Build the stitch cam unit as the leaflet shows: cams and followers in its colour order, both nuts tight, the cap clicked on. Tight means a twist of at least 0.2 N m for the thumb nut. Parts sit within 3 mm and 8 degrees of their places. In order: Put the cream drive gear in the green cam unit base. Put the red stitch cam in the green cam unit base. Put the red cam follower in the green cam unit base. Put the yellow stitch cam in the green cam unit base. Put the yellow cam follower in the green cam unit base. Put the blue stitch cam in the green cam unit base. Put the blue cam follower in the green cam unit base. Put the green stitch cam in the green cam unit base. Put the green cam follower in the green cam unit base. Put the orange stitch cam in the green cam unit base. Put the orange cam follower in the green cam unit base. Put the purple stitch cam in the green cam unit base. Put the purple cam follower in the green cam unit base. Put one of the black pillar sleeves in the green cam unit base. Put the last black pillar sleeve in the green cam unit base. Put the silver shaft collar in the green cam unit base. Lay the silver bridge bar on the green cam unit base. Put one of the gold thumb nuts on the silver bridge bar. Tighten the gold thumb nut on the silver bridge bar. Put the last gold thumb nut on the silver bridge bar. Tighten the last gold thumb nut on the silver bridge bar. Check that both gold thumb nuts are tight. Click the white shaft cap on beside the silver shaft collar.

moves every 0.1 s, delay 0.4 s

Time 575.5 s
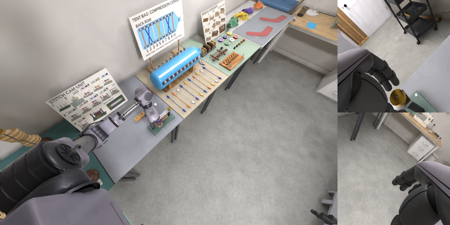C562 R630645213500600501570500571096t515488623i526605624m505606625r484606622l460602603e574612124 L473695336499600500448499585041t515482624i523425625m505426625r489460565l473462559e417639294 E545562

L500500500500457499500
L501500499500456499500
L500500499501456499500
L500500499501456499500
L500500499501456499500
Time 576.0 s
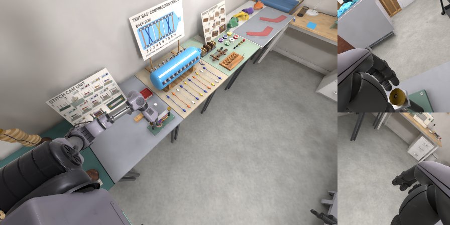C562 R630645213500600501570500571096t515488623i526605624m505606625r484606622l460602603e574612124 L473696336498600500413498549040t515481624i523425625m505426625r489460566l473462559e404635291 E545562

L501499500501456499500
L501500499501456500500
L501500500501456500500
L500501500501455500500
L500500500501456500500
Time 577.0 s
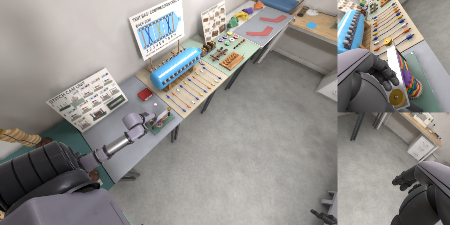C562 R630646213500600501570500571096t515488623i526605624m505606625r484606622l460602603e574612124 L472696336501600498450499414040t515481624i523425625m505426625r489460566l473462560e403644257 E545562

L500499500500456501500
L501500500500456501500
L501501500500456502500
L501500501500456502500
L500499500500461501500
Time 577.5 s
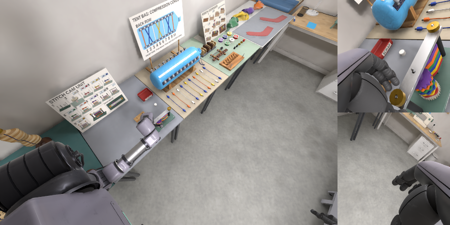C562 R630645213500600500570500571096t515488623i526605624m505606625r484606622l460602603e574612124 L472695335502600499532499405040t515481624i523425625m505426625r489460566l473462560e431652246 E545562

L500499500500468501500
L500500500499480501500
L501499500499491501500
hold
L500500499500499500500
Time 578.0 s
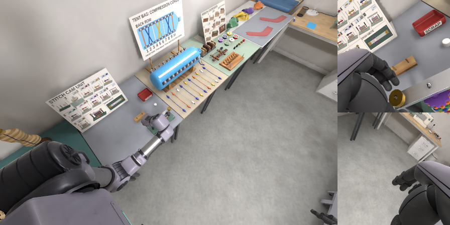C562 R630646213500600501570500571096t515488623i526605624m505606625r484606622l460602603e574612124 L472695336502600501583499444040t515481624i523425625m505426625r489460566l473462560e445653253 E545562

L500501500t500496500i500503500m500504500
Lt500495500i500505500m500505500
Lt500495500m500505500
Lt500496500i500505500m500505500
Lt500496500i500505500m500505500
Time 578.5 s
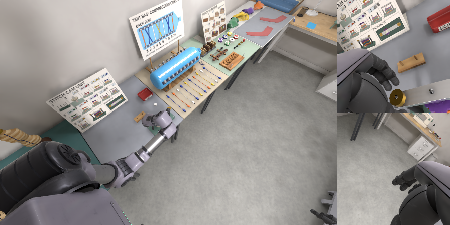C562 R630646213500600501570500571096t515488623i526605624m505606625r484606622l460602603e574612124 L473695335501600500590499456039t515480624i523426625m505426625r489460566l473462560e449653257 E545562

Lt500496500i500505500m500505500
Lt500496500i500505500m500505500
Lt500501500i500505500m500505500
Lt500501500i500501500m500505500
Lt501493498i500502499m500502498
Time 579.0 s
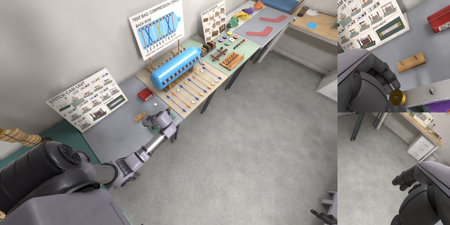C562 R630646213500600501570500571096t515488623i526605624m505606625r484606622l460602603e574612124 L473696335501600500590499456025t515474624i522433625m505434625r489460566l473462560e449653257 E545562

Lt501485496i500505498m500504497r500500497l500500497
Lt502483496i499507498m500505497
L500500500m500506497r500500497
Lm500507497r500500497l500500498
Ll500500498
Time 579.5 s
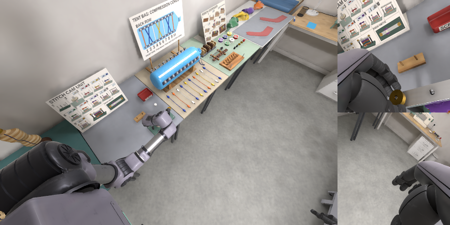C562 R630646213500600501570500571096t515488623i526605624m505606625r484606622l460602603e574612124 L473696335501600500590499455020t515472624i522436625m505437625r489460565l473462559e449653257 E545562

Lr500500497l500500498
Lr500499497l500500498
hold
L500500500500504500500m500506498r500499498l500499498
L500500500500510500500
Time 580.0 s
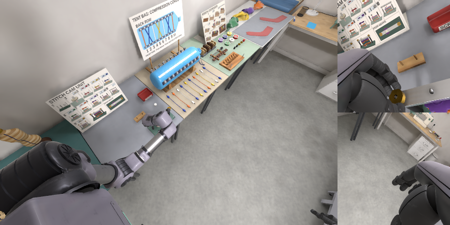C562 R630646213500600501570500571096t515488623i526605624m505606625r484606622l460602603e574612124 L473696335501600500590499455019t514471624i522436625m505438625r489460560l473462555e449653257 E545562

L500500500500518500500i499508498r500499498l500499498
L500500500500526500500
L500500500500531500500
L500500500500532500500t501486496r500499499l500499499
L500500500500533500500
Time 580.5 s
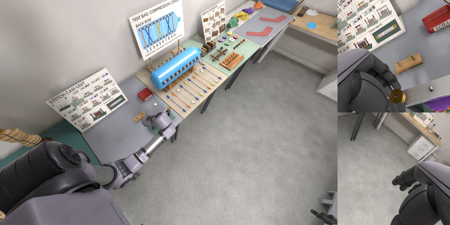C562 R630646213500600501570500571096t515488623i526605624m505606625r484606622l460602603e574612124 L473696335501600500583499444019t515471624i522436625m505438625r488458557l473461552e447653254 E545562

L500500500500532499500t501485495i499509497m500507497r500499500
L500500500500533499500t501484495
L500500500500533499500
L500500500500533500500
L500500500500532499500
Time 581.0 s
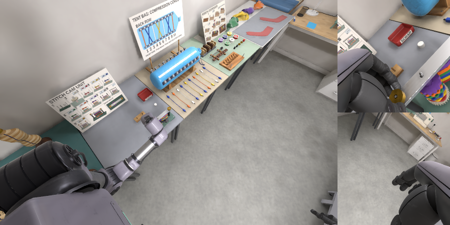C562 R630646213500600501570500571096t515488623i526605624m505606625r484606622l460602603e574612124 L472696335500600499545499411019t515471624i522436626m505438625r488457555l472460551e437653248 E545562

L500500500500533499500
L500500500500533499500
L501500500500533500500
L501500500500533500500
L501500500500533499500
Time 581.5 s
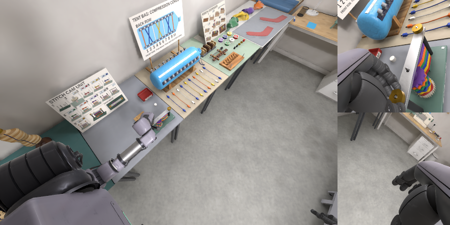C562 R630646213500600501570500571096t515488623i526605624m505606625r484606622l460602603e574612124 L472696335500600499489499401018t515470624i522436625m505438625r488457556l472460551e421650247 E545562

L500500500500532499500
L500500500499532499500
L500500500499532500500
L500500500499533500500
L501500500500533499500
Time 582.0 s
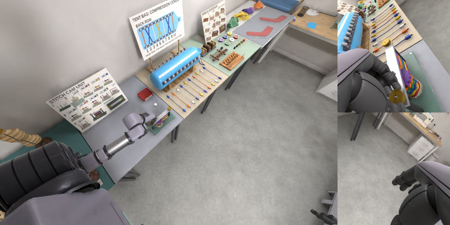C562 R630646213500600501570500571096t515488623i526605624m505606625r484606622l460602603e574612124 L472696336500600500436499423018t515471624i522437625m505438625r488457556l472460551e403644256 E545562

L500500500499533499500
L500500500499532500500
L500500500499533500500
L500500500500533500500
L500500500499532500500
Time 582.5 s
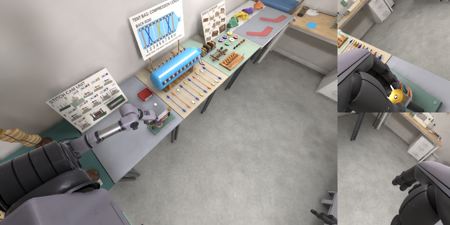C562 R630646213500600501570500571096t515488623i526605624m505606625r484606622l460602603e574612124 L472696336499600500404499471018t515471624i522437625m505438625r488457556l472460551e392634273 E545562

L500500500499532500500
L500500500499533500500
L500500499500534500500
L500500499500533501500
L500500499500532501500
